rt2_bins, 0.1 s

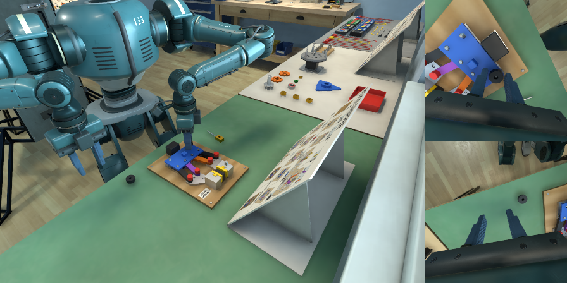R 320 -219 937, 0 0 -100, -16 99 0, 41. L 322 70 869, 0 0 -100, -81 59 0, 33. Base. Camera 873 -245 1352, -63 48 -61, 62 79 -2

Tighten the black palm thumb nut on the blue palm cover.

0 128 128 128 128 128 128 161 128 128 128 128 128 170 178 128 128 128
